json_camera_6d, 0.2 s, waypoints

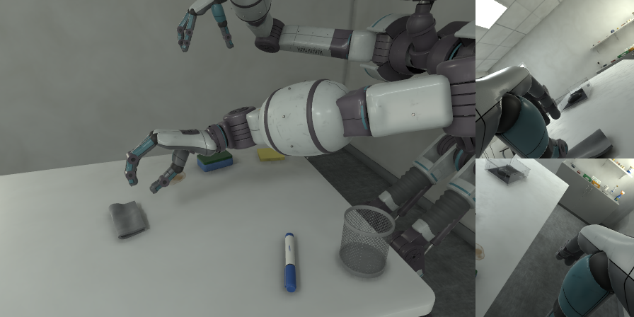R -96 -360 990, 4 90 44, -97 13 -18, 119, tips 21 -13 152, 30 130 154, 6 130 155. L -205 47 696, -59 81 7, 69 45 57, 36, tips 21 -30 154, 30 -86 155, 6 -86 155. Camera 1317, -4 -90 -44
{"right": {"position": [-0.096, -0.360, 0.990], "rotation": [0.220, 0.422, -0.880, -0.975, 0.129, -0.182], "gripper": 0.119, "thumb": [0.021, -0.013, 0.152], "index": [0.030, 0.130, 0.154], "middle": [0.006, 0.130, 0.155]}, "left": {"position": [-0.205, 0.047, 0.696], "rotation": [-0.426, -0.383, 0.820, 0.689, 0.449, 0.568], "gripper": 0.036, "thumb": [0.021, -0.030, 0.154], "index": [0.030, -0.086, 0.155], "middle": [0.006, -0.086, 0.155]}}

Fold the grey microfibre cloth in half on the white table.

{"right": {"position": [-0.095, -0.360, 0.989], "rotation": [0.220, 0.423, -0.879, -0.975, 0.132, -0.181], "gripper": 0.119, "thumb": [0.021, -0.013, 0.152], "index": [0.030, 0.130, 0.154], "middle": [0.006, 0.130, 0.155]}, "left": {"position": [-0.176, 0.017, 0.681], "rotation": [-0.424, -0.383, 0.821, 0.761, 0.342, 0.552], "gripper": 0.036, "thumb": [0.021, -0.030, 0.154], "index": [0.030, -0.086, 0.155], "middle": [0.006, -0.086, 0.155]}}
